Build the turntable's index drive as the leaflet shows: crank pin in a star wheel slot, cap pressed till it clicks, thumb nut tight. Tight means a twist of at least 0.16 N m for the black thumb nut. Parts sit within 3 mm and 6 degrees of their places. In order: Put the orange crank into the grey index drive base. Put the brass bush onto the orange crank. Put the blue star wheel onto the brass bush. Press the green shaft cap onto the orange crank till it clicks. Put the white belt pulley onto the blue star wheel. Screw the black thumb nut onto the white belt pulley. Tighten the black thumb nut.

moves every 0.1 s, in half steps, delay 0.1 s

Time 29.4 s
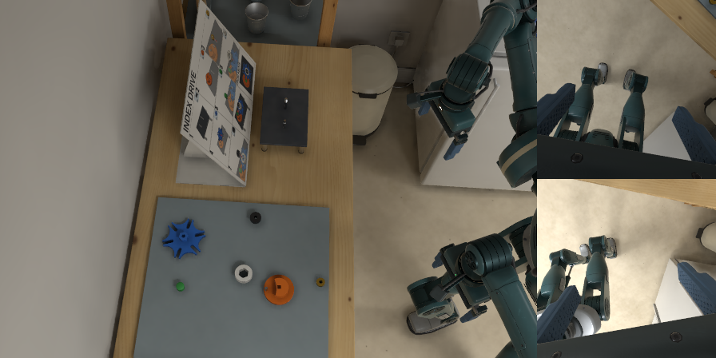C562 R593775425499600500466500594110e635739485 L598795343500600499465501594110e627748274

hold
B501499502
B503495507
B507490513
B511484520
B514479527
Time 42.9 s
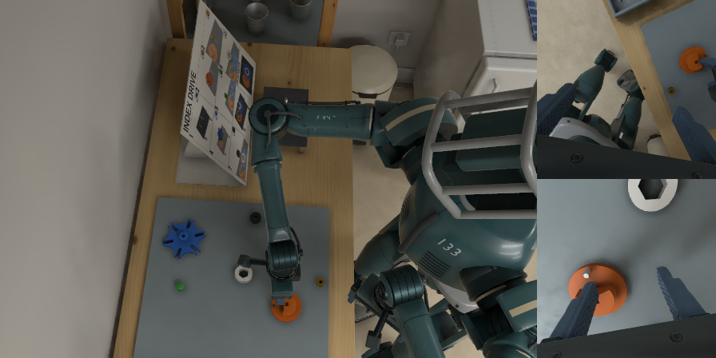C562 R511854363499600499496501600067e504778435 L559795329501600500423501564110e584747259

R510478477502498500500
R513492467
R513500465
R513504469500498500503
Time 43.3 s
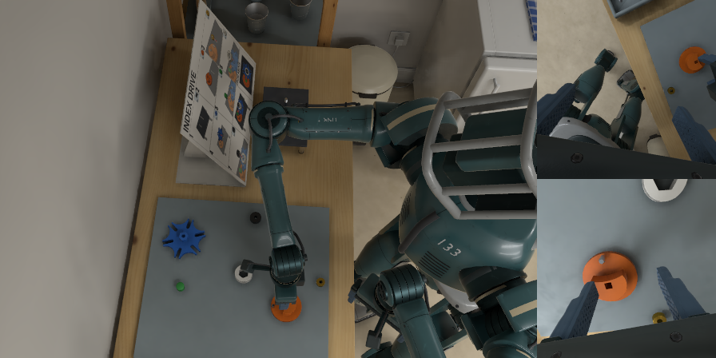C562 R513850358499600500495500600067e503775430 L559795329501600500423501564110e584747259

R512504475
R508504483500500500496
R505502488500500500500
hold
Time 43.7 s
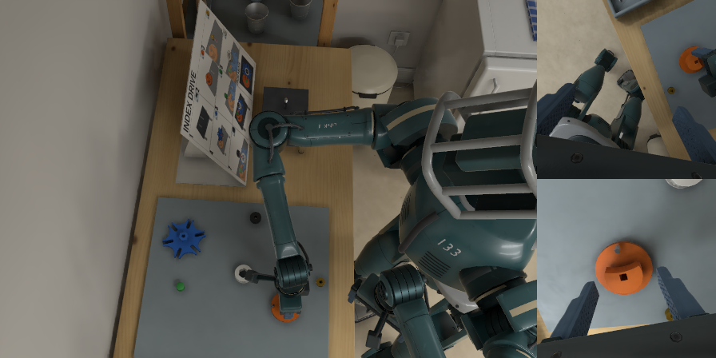C562 R515851353499600500495500600065e503776425 L559795329501600500423501564110e584747259

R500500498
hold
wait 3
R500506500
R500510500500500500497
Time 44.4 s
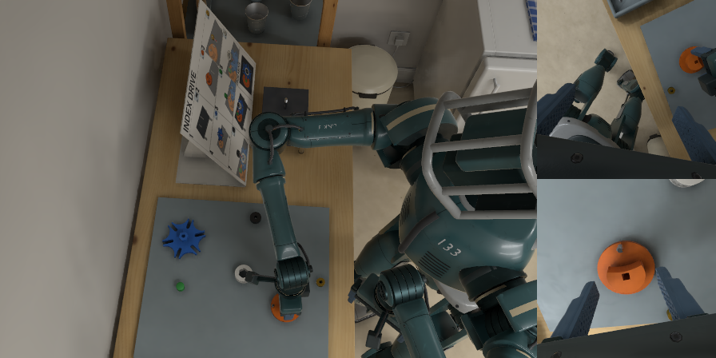C562 R516851352499600500494500600065e503776424 L559795329501600500423501564110e584747259

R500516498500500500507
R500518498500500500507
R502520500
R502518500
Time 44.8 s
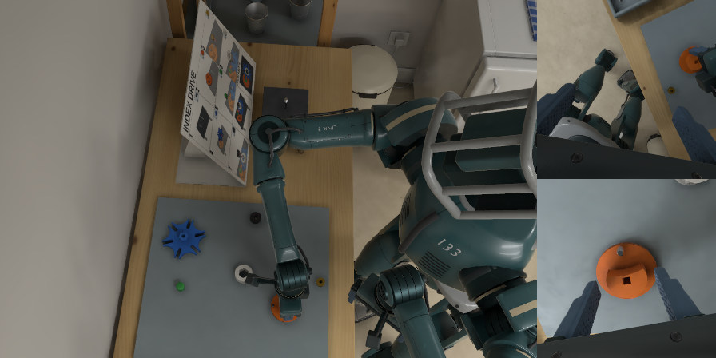C562 R516854352499600500494500600060e504777423 L559795329501600500423501564110e584747259

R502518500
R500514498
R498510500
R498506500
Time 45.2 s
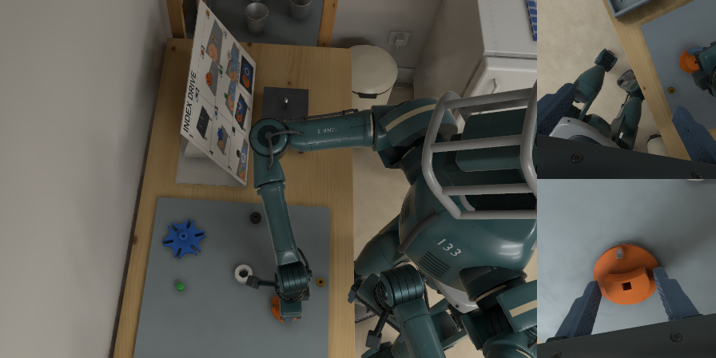C562 R516857352499600500494500600060e504779423 L559795329501600500423501564110e584747259

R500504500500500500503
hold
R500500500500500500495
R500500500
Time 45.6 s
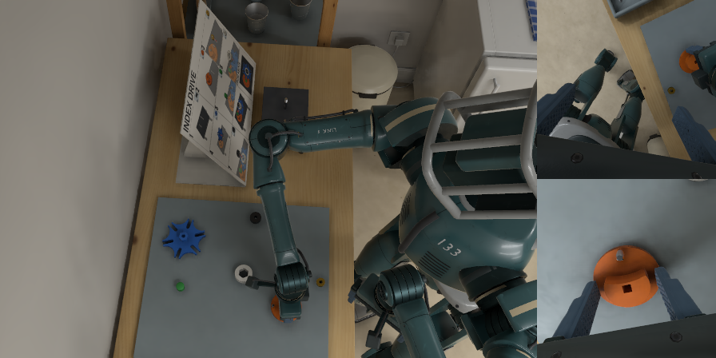C562 R516858352499600500494500600063e504780422 L559795329501600500423501564110e584747259

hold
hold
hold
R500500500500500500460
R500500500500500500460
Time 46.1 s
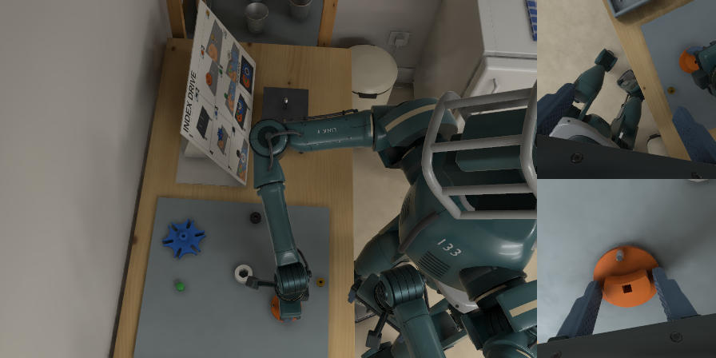C562 R516858352499600500494500600053e504780422 L559795329501600500423501564110e584747259

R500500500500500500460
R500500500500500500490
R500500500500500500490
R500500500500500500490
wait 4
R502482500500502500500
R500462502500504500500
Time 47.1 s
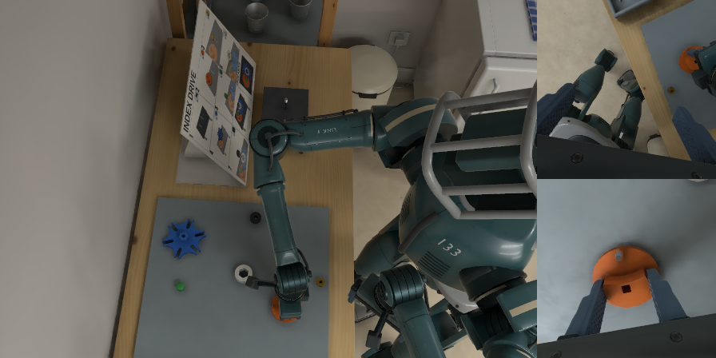C562 R516858352499600500494500600046e504780422 L559795329501600500423501564110e584747259

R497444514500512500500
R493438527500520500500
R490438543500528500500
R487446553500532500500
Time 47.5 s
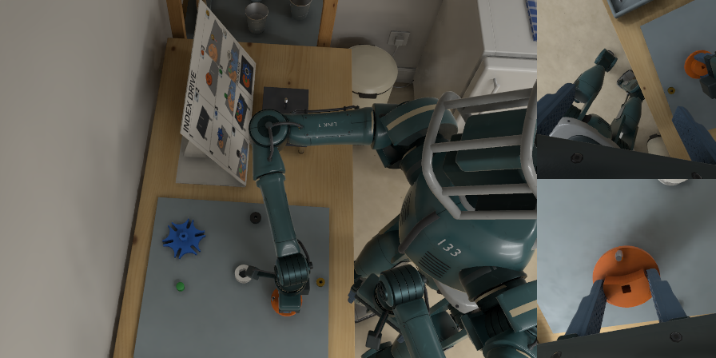C562 R515848355499600500502500600046e503774427 L559795329501600500423501564110e584747259

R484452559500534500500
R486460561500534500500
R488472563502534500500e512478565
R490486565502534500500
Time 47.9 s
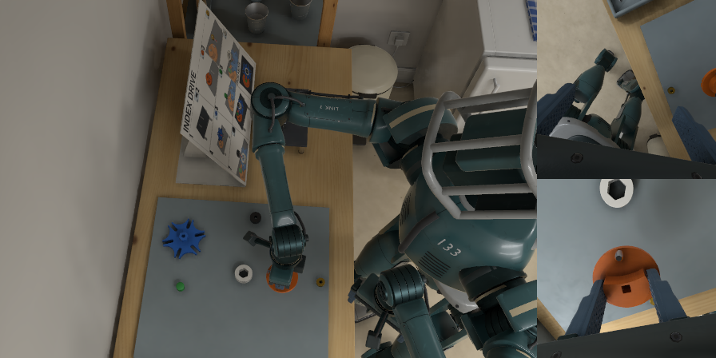C562 R512838367498600500526501597046e504769440 L559795329501600500423501564110e584747259

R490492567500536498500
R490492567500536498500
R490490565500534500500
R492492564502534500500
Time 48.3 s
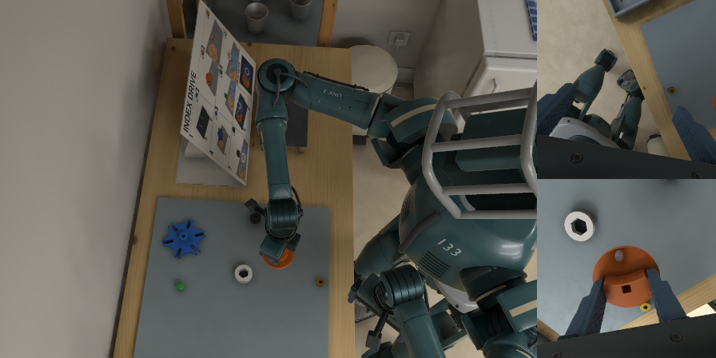C562 R510835381499600500550500587046e508767455 L559795329501600500423501564110e584747259

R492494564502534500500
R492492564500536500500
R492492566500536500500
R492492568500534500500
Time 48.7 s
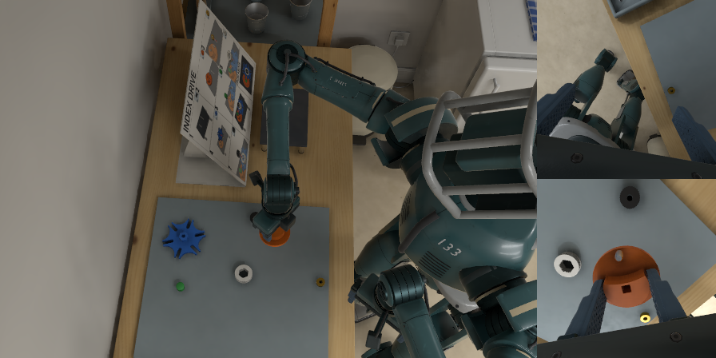C562 R508833394499600501570500572046e514768468 L559795329501600500423501564110e584747259

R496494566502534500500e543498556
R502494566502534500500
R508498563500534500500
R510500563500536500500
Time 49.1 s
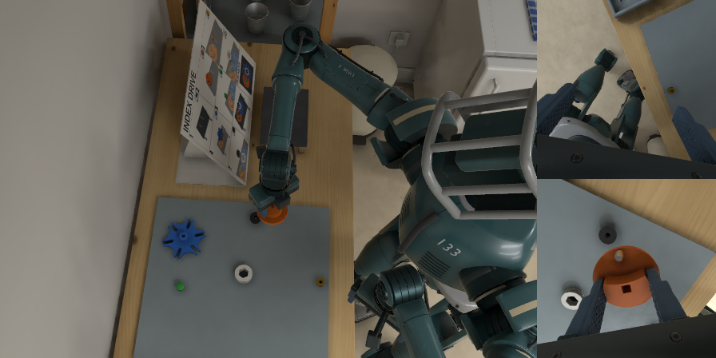C562 R507832408499600501585500552046e523768480 L559795329501600500423501564110e584747259

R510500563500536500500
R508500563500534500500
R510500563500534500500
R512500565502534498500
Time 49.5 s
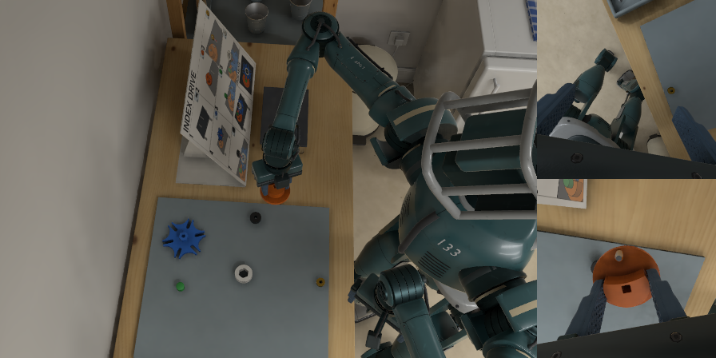C562 R509832422499600501596500529046e534771492 L559795329501600500423501564110e584747259

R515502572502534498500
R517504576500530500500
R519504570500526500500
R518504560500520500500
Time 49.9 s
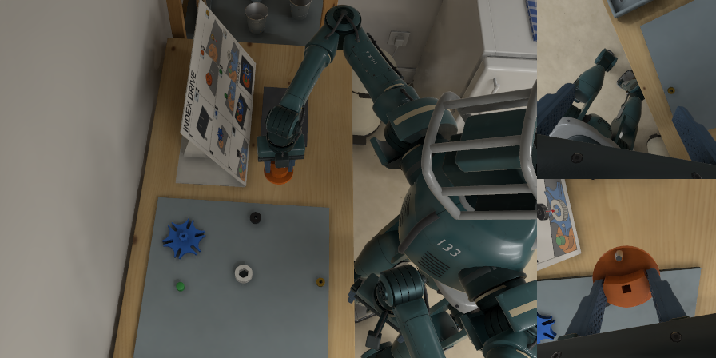C562 R512832436500600501600500505046e550774500 L559795329501600500423501564110e584747259

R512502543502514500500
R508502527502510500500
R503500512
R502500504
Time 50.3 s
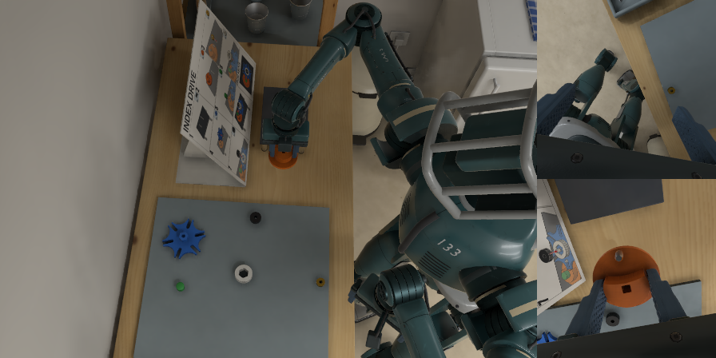C562 R515833446500600501600500494046e561777504 L559795329501600500423501564110e584747259

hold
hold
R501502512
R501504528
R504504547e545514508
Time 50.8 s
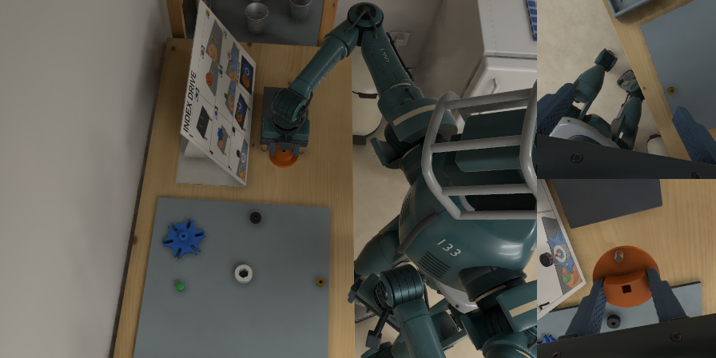C562 R515833447500600502600500493046e562777505 L559795329501600500423501564110e584747259

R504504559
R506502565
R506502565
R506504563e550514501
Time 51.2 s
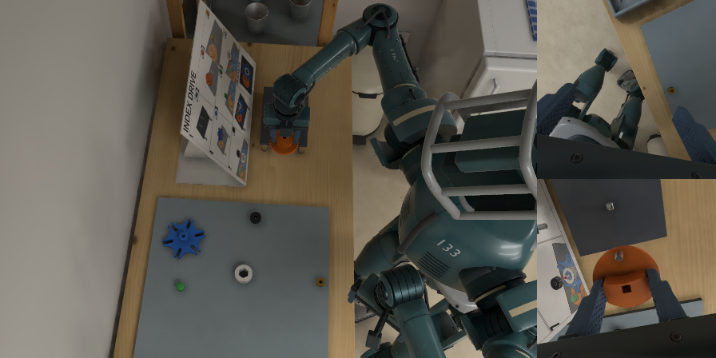C562 R515834459500600501600500493046e572779506 L559795329501600500423501564110e584747259

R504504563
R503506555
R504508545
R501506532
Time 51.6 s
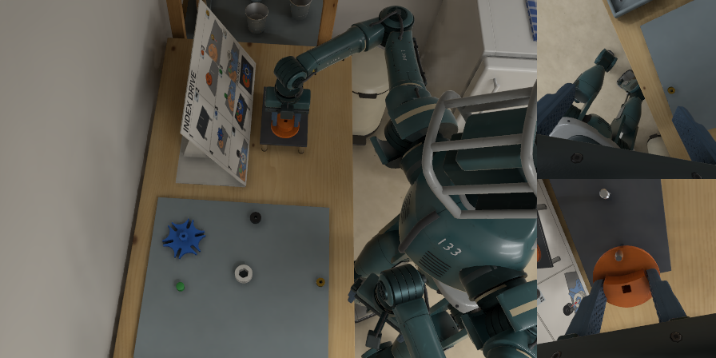C562 R516835471500600501600500493046e582781507 L559795329501600500423501564110e584747259

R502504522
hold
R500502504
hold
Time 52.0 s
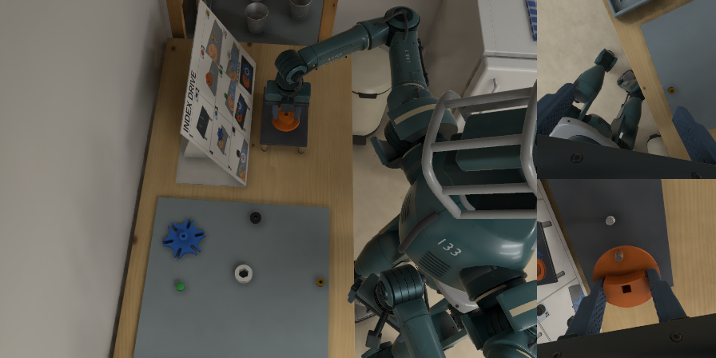C562 R516836476500600502600500493046e585781507 L559795329501600500423501564110e584747259

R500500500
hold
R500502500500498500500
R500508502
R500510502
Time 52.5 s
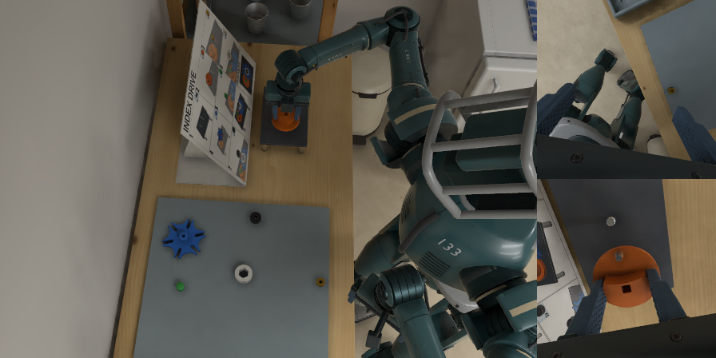C562 R516837476500600502600500494046e585781507 L559795329501600500423501564110e584747259

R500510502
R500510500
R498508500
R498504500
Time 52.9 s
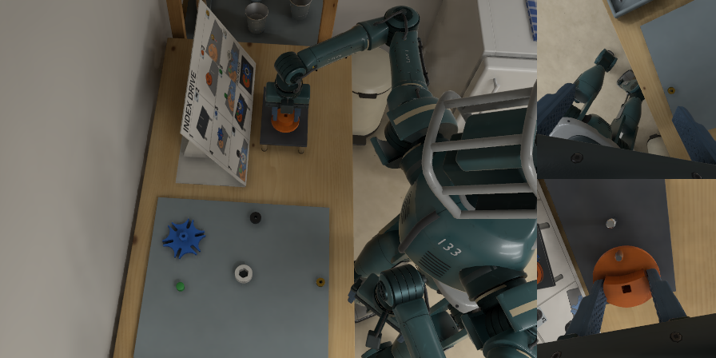C562 R516839477500600502600500494046e585781507 L559795329501600500423501564110e584747259

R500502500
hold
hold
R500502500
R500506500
